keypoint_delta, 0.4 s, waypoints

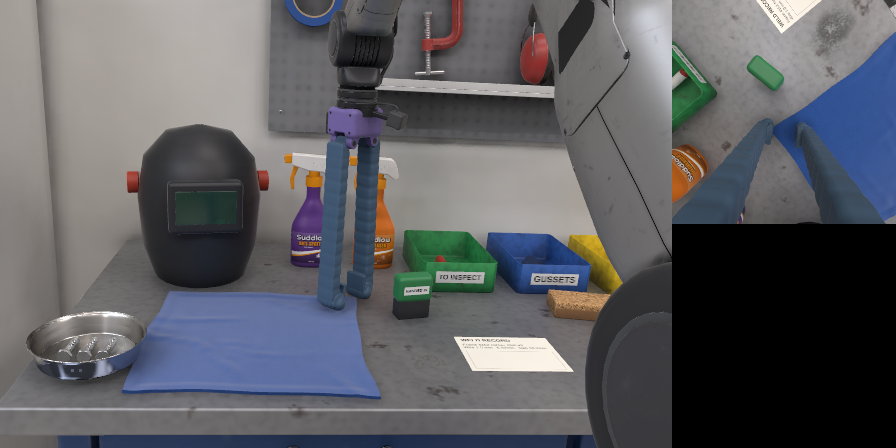R 38 407 1005, 0 100 -1, -66 0 -75, 45. Camera 435, 1 28 96, 100 -5 0

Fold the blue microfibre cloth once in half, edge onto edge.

R500502500493500492506500507
